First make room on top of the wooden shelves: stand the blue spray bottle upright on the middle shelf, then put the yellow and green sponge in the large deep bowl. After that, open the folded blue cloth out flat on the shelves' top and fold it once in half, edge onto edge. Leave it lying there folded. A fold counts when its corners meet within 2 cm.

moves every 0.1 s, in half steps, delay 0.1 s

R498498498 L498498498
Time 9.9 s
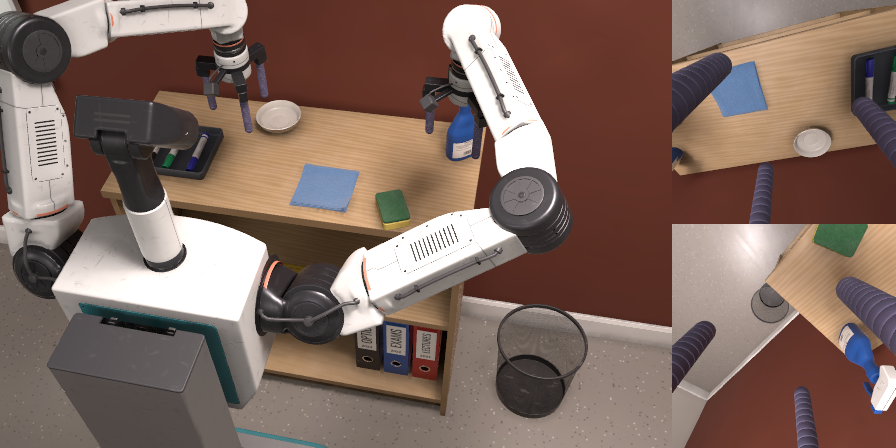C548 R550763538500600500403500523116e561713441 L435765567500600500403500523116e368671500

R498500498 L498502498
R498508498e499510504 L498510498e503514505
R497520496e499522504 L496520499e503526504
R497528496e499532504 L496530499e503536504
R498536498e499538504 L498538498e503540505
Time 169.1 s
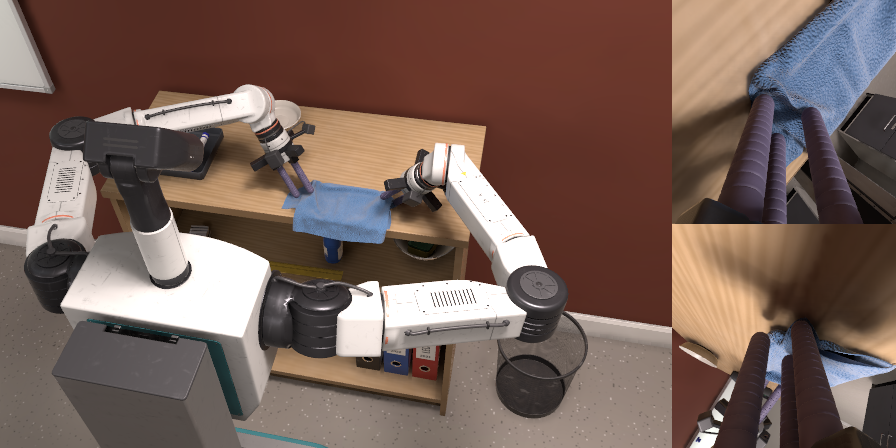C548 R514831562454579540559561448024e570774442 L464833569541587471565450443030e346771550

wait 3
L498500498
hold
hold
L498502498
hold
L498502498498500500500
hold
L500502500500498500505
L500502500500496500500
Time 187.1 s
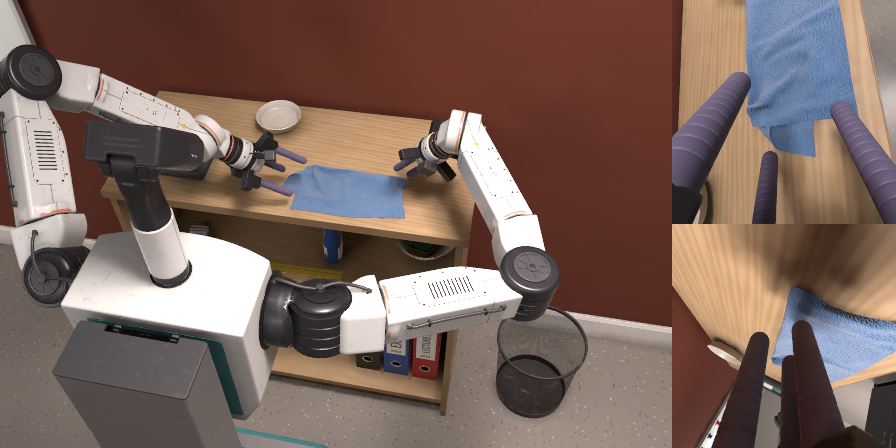C548 R522821575453579540560562448026e568774452 L457820572572567517487538408080e343711533

hold
hold
hold
L499500496
hold
hold
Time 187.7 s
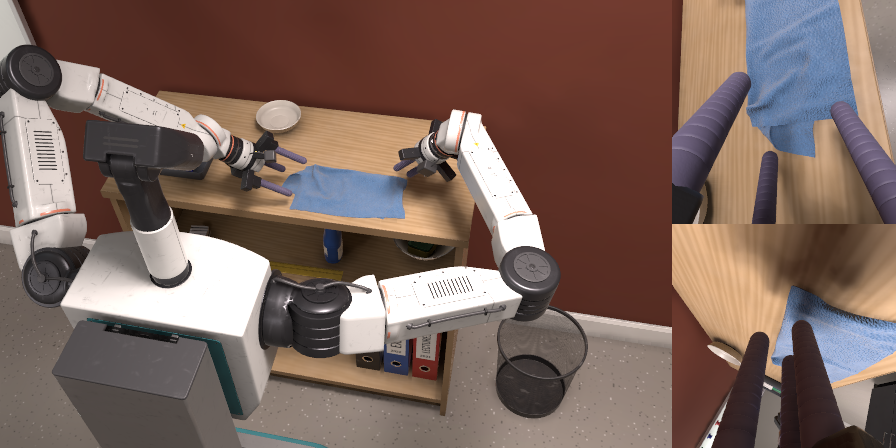C548 R522821575454579540560561448026e568774452 L457820572572567517487538408080e343712533

L501506496500500500503
L503514495500502498504
L503520495
L501524496500502500500
L499524496500502500500
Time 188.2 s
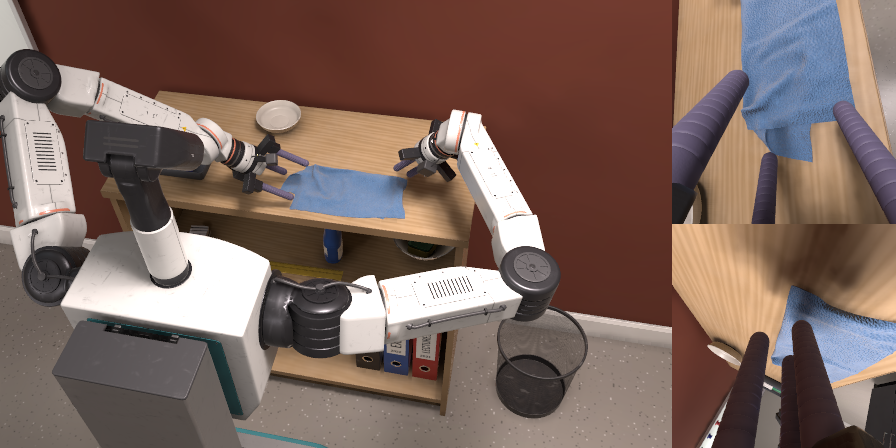C548 R522821575454579540560561448026e568774452 L458823571573567517487537408084e340717536

L503520495
L501514496
L497508496e513500503
Le516490499
hold
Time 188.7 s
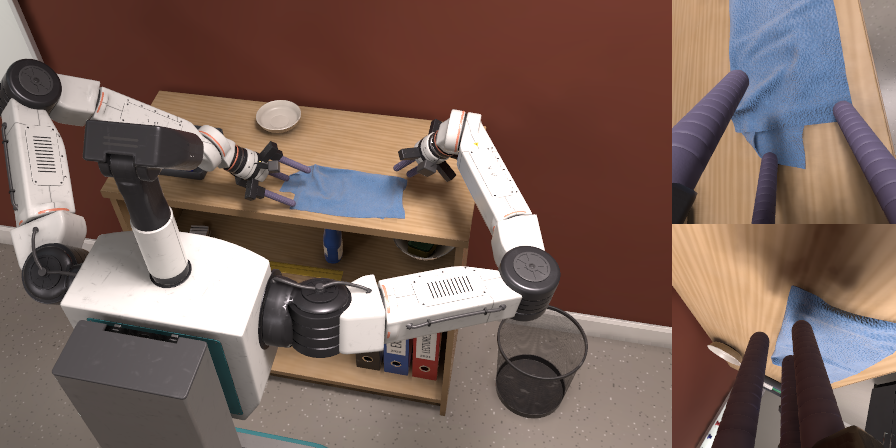C548 R522821575454579540560561448026e568774452 L459828571573567516486537408084e338724539

hold
hold
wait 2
L498498500
hold
hold
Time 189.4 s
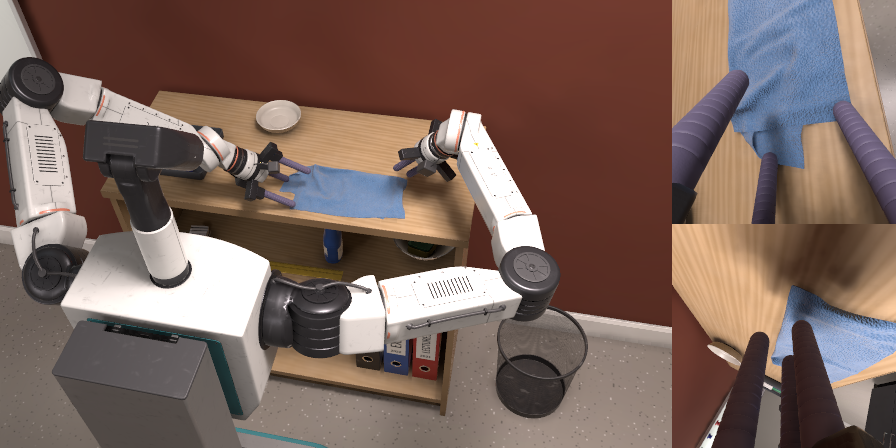C548 R522820575454579540560561448026e568774452 L459828571573567516486537408084e339723539

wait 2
L498500498
L498502498
L498504498
L498504498
L498504498
L498504498500502500500
